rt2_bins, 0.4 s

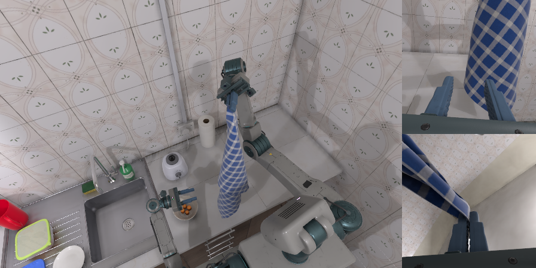R 444 12 1711, -85 53 0, -37 -59 71, 2. L 517 181 1100, -13 -99 -4, -99 13 0, 40. Camera -10 277 2236, 60 -20 -77, -41 -91 -8

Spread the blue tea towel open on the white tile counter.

0 128 128 128 128 128 128 255 128 128 128 128 128 128 162
